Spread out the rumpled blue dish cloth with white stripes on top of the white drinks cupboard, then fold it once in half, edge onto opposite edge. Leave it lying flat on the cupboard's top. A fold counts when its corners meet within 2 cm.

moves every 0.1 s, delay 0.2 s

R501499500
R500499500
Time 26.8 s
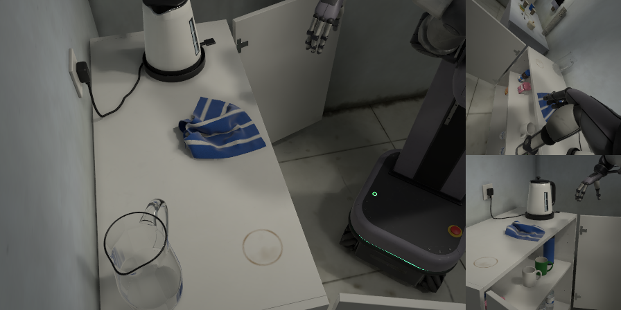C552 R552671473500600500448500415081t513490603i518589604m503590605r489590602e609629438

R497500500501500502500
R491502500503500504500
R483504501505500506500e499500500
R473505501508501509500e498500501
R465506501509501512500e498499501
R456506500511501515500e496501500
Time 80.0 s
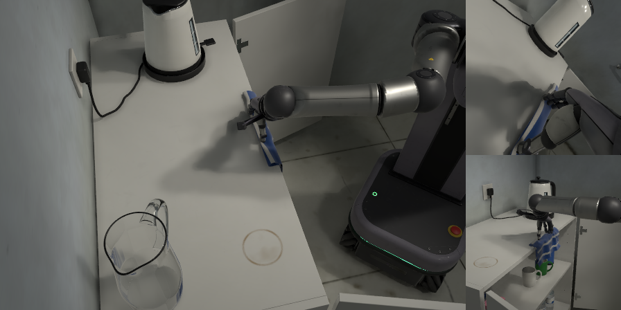C552 R511715442499600502473498596081t513493603i518589604m503589605r489590603e595667423

R443504490497499513500
R447504491496499521500t502502501
R452504491496499526500t503502501
R462504492497499525500t503502501m502498501
R471503493498499520500
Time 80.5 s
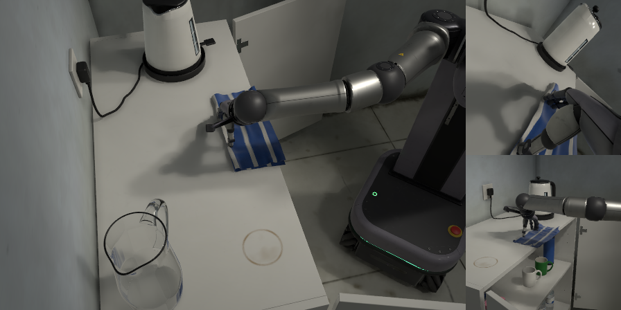C552 R490715438485599499473497596081t512492603i518589604m503590605r489590603e578671433

R483501495499499513500
R491496497t500502500r500499500
R497489499
R500480500500499500500t499501500m499501500r500498500
R505467500500497496500t498499501r500499500
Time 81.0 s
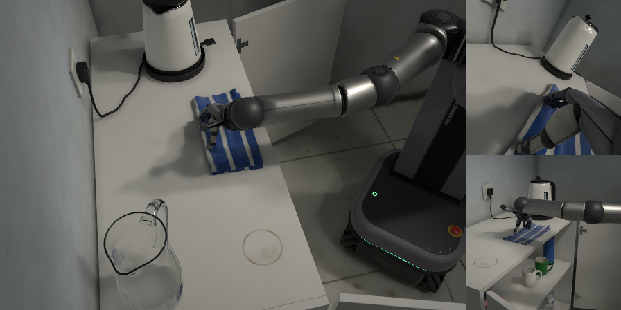C552 R480714436464593497473493596081t515493603i518589604m504588606r490591602e576674435

R512457500500494490500t498497500e501475503
R522452500501491486500t499497500r500501500e508470498
R531453500502488484500t499497499
R542459499503484485500
R551466499504481486500
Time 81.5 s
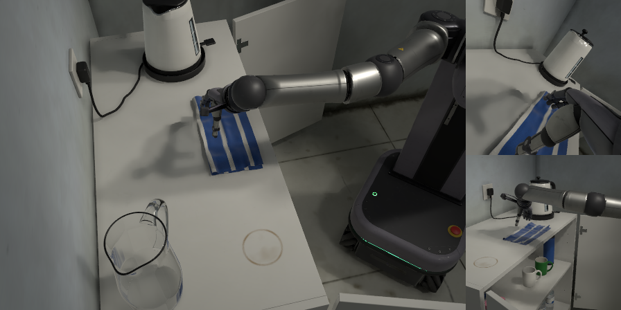C552 R484700436475597495466496594081t513490603i518589604m503589606r490590602e577667435

R557471499505480487500
R558473500505480488500
R551478500504483490500
R540482501503487492500e536485491
R526489501502492495500
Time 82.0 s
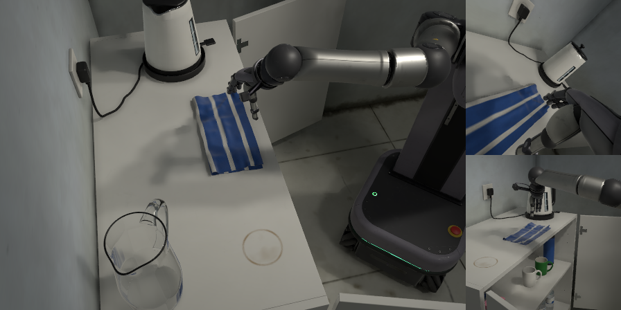C552 R505687436494600497442499582081t512489603i518589604m503589606r490590602e595653427

R513494500
hold
hold
hold
hold
hold
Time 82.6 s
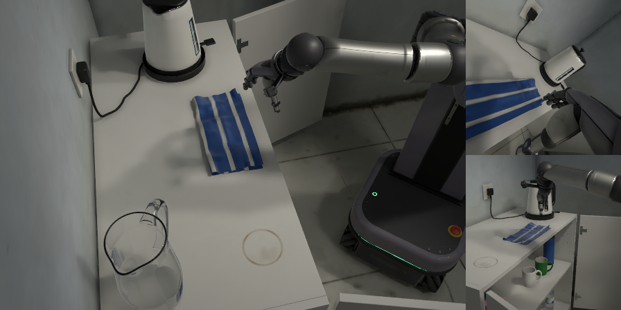C552 R513684436500600499435501576081t512489603i518589604m503589606r490590602e605649425

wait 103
R494505507501502500500
R487512514501505500500
R477521524501509500500
R470526530501511500500
R466530535501512501500
R465531536502513501500
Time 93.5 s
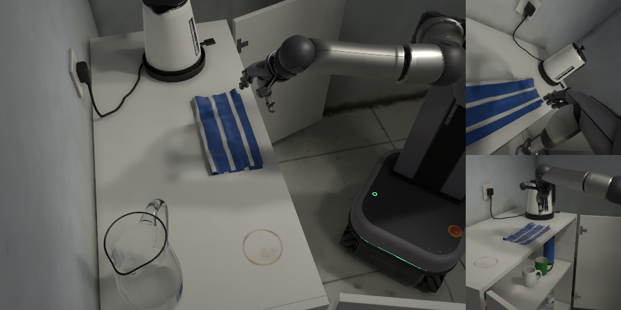C552 R510687439500600500438500579081t512489603i518589604m503589606r490590602e600651426

R468533535502512501500
R471535532501511501500
R479536524501507501500
R488535516500504501500e484522506
R499529509
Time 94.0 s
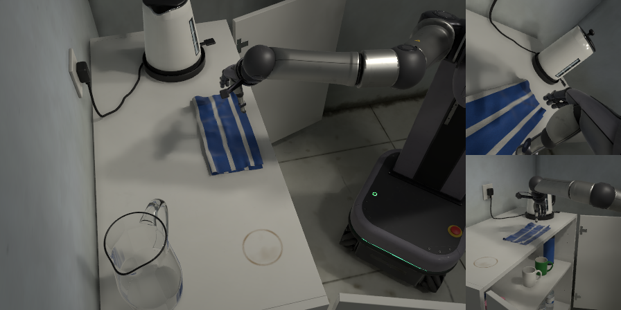C552 R496700453500600502453498588081t512489603i518589604m503589606r490590602e584658432

R506522507
R511514506
R513508506
R515505507
R516503507
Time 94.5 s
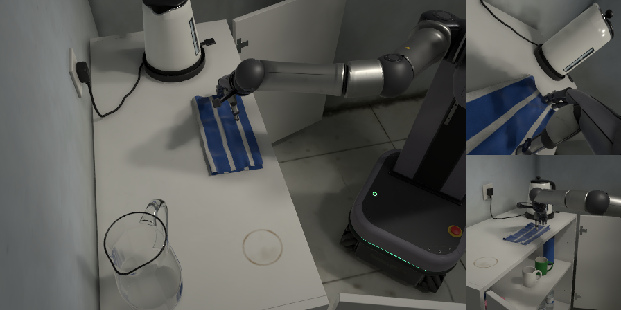C552 R494712458499600502456498590081t512489603i518589604m503589606r490590602e581665432

R517502508
R517501508
R513502506
R508504503
hold
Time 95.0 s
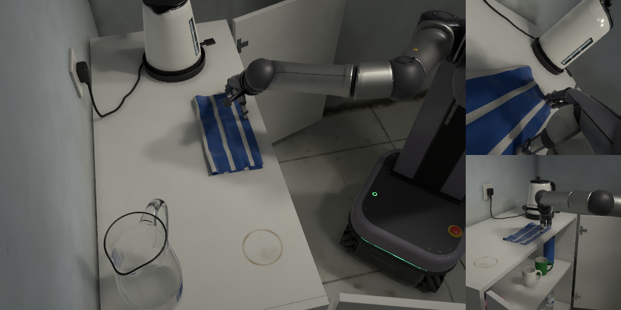C552 R499714461499600502456498590081t512489603i518589604m503589606r490590602e586663429

hold
hold
Rt500501500
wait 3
Rm500500499
Rt500502500
Re499495502
R501501501t500503501e498484506
Rt500504501e496473511
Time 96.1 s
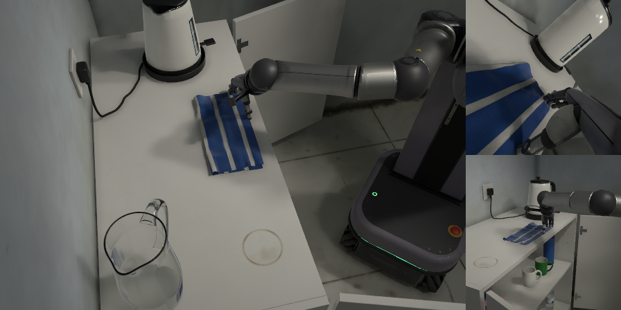C552 R501715462499600502456498590081t513489603i518589604m504590605r490590602e587663428

Rt500506502m499499501e495467515
Re494466519
Rt500506501e493468521
Rt500505501e492470523
Rt499503500e491472525
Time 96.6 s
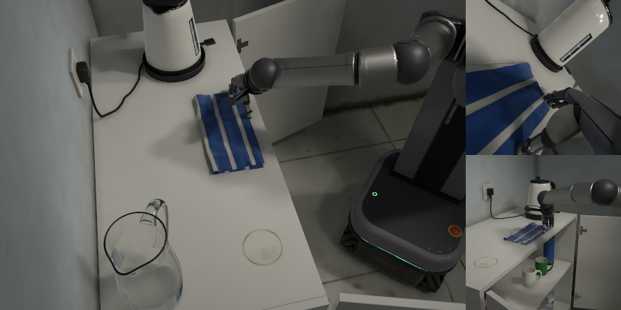C552 R501715462499600502456498590081t513491603i518589604m503590605r490590602e586653432

R501500499t499501500m500499501e492477522
R501497500e494484517
R501490500500500500500
R502480500
R506466499499498499500t500499500
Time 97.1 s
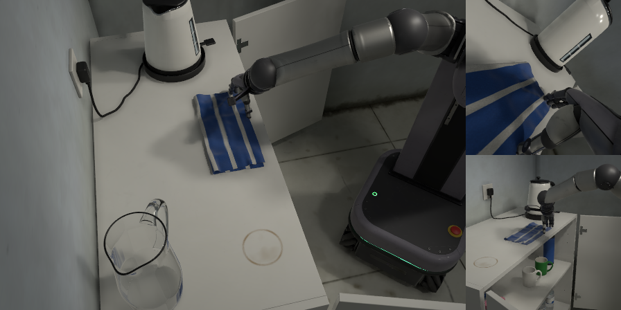C552 R501714462499600502456498590081t513493603i518589604m503590606r490590602e583642441

R511454499499495499500t500497500m500501499
R522447497499490499500t500497500
R533444494499486500500
R545446491499483500500
R552449489500481500500
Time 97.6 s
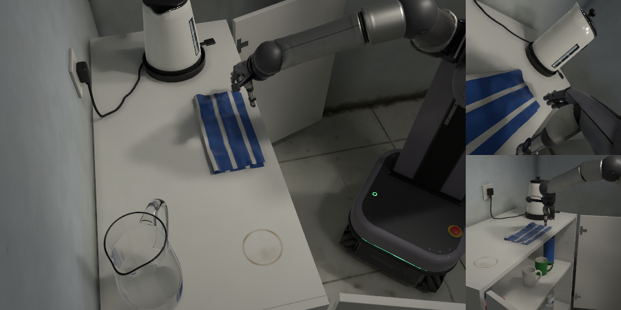C552 R504702461500600501452500588081t512490603i518589604m503589605r490590602e588634445

R550458490500483500500
R543466492500486499500
R529478494500491499500
hold
hold
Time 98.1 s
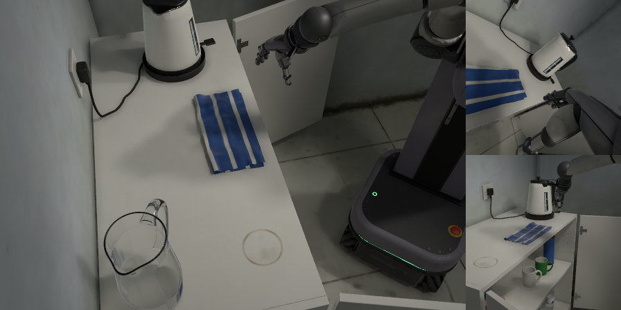C552 R522682458500600500432500574081t512490603i518589604m503590605r490590602e612619449

hold
hold
hold
hold
R501499500
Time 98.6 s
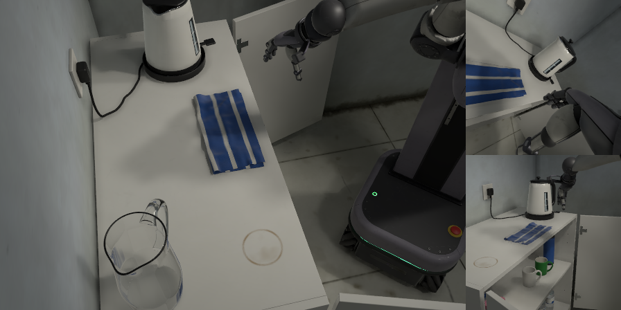C552 R526680457501600500429501571081t512490603i518589604m503590605r490590602e616618451

hold
hold
hold
hold
hold
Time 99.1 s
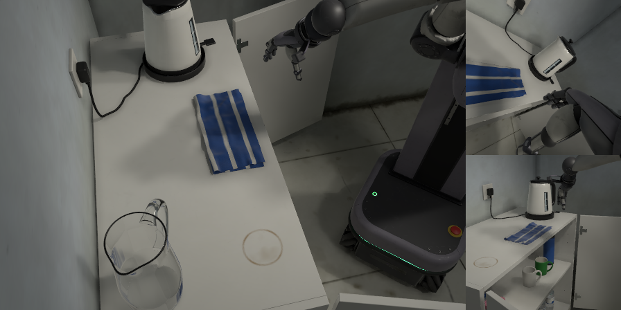C552 R526680457501600500430501571081t512490603i518589604m503590605r490590602e616618451

hold
hold
hold
hold
hold
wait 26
done
